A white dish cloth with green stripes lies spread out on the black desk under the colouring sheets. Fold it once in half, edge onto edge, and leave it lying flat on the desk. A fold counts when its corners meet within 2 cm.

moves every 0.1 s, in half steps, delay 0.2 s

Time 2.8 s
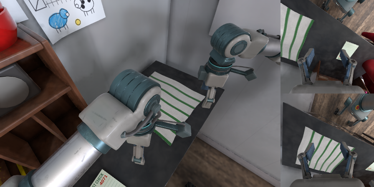C549 R553603332500600499480499402076e628573339 L495597287500600499480499402076e448557224

R506510525500464500500 L526514519501464498500
R506510525501464498497 L525514518503464499497
R507512523503464499500 L522516519502466501500
R508510521502466501500 L522514519500466500500
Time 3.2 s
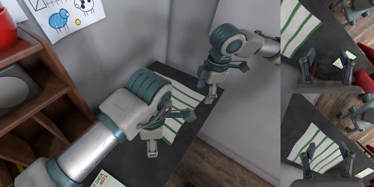C549 R555605338500600499506499400070e630576338 L501601292500600500507499400070e451556229

R508510521500466500500 L525516518500466500500
R506510520500466500495 L523516517502466501495e520498523
R506510520502468501500e504504500 L523516517503468499500e519494520
R506508520502468501497 L521516516501470498497e519502522
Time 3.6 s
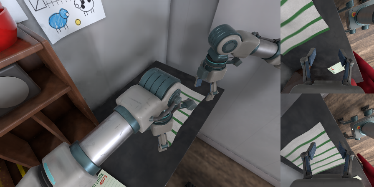C549 R556608344500600499533499405067e632578338 L506605297500600499532499405067e455556234

R506506520500470500500 L521516516501470498500
R507508519500472500497 L519518516502470501497
R505506518502472501500 L517514515502472501500
R506506516502474501497 L519512511500474500500
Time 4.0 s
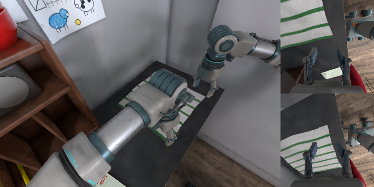C549 R558611349500600499554499416059e633580338 L511609301500600500554499416059e459556238

R504506515500476500500 L517512510500476500500
R503506512500478500500 L515512511503478499495
R504504511501480498500 L514510509503480499500
R505502509503484499500 L511506505500484500500
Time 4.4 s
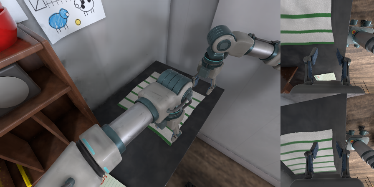C549 R559613353500600499569499427055e634581338 L514613304500600500569500428056e463556242

R502500505502490501500 L505502503500492500500
R500498500500496500503
R499496497500500500500
R498494495500502500496
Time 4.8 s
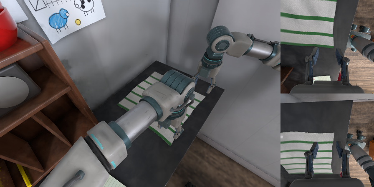C549 R560614355500600500576500435055e634582338 L516614306500600500576500434053e465556244

hold
R499496497
hold
hold
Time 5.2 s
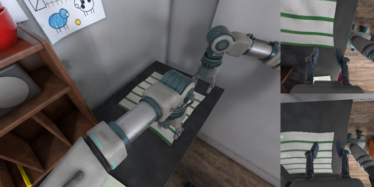C549 R559614355500600499575499434053e634582338 L516614306500600500575500434053e465556244

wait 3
R501494494 L500494496
R501492494
hold
R499496497 L500496496
hold
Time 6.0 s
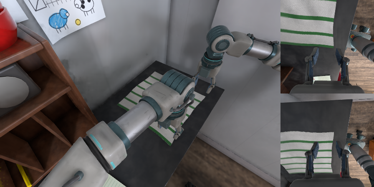C549 R559614355500600499575499434053e634582338 L516614306500600500575500434053e465556244

L499498497
R501506498502498501500 L499506497500498500500
R501518498 L499516497
R498526499 L501524498
R498530499e500506500 L501530498
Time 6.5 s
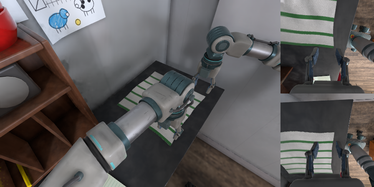C549 R559615355500600500576500435053e634582338 L516615306500600500576500435053e465556244

R500532500 L499532497
R502528501 L499528497
R500524500 L499524497
R500518500 L498518499
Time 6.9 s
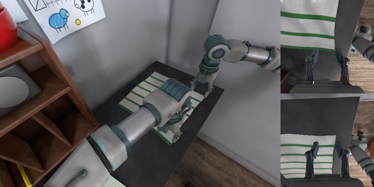C549 R559622355500600500576500435053e635584338 L516622306500600500576500435053e464559245

R501510498 L500512500
R503506499 L501506498
L502502496
hold
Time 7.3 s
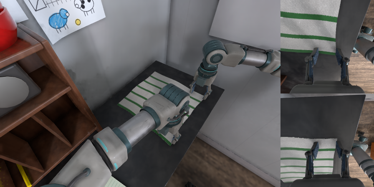C549 R559626356500600500576500435053e636585337 L516626306500600500576500435053e464562246

L499498497
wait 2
R499498497 L498498499
R499502497 L496502500
R501504498 L496504500
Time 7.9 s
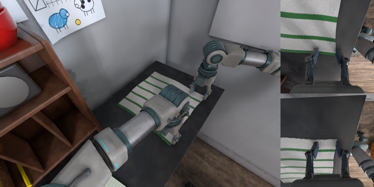C549 R560627356500600500576500435053e636586337 L516627306500600500576500435053e464562246

R502502496 L498504499
R500502496 L501502498
R499502497 L502502496
L499504497
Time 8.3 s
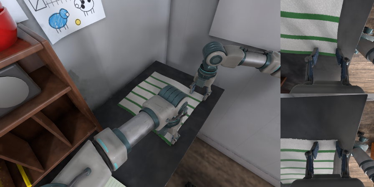C549 R560628356500600500576500435053e636586337 L516628307500600500576500435053e463563246

L499504497500500500500
R501504498
hold
hold
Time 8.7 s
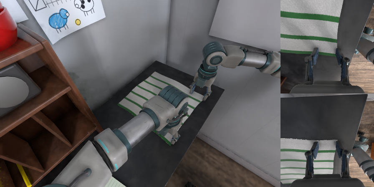C549 R560628356500600500576500435054e636586337 L516628307500600500576500435054e464563246

R499502497 L499502497
hold
R499502497500500500495 L499502497500500500496
hold
hold
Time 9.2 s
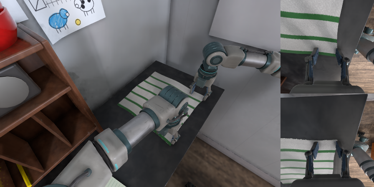C549 R560628356500600500576500435054e636586337 L516628307500600500576500435053e464563246

L501504498500500500497
R500502500500500500496 L499504497500500500495
L499504497
L499504497
